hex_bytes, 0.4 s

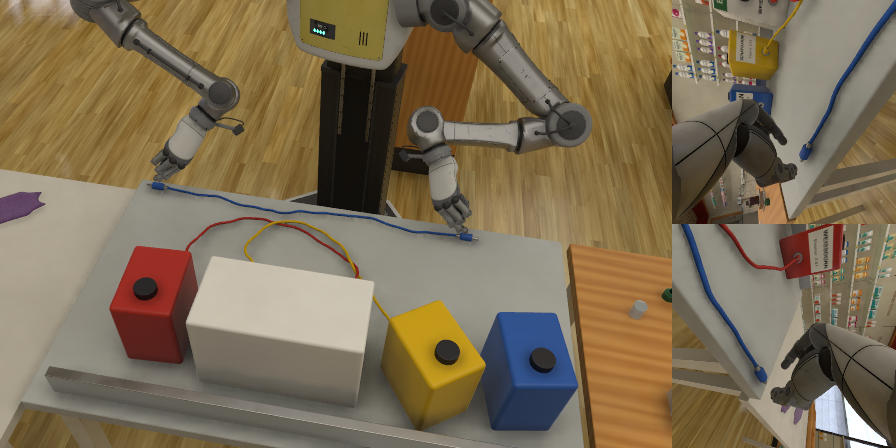R -363 1017 1092, -68 73 10, -17 -2 -98, 19, tips 14 26 134, 16 76 135, 7 47 80, -11 43 71. L 339 1021 963, 66 73 -17, 22 3 97, 19, tips 15 -26 134, 16 -76 135, 7 -47 80, -10 -43 71. Base. Camera 1076, 3 74 68, 100 -5 0

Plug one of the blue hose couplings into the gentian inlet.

80B7DC822817807824CFB80080080080080080080080080080080080080682781D7D580B7D1CF2800800800800800800800800800800800800800800800
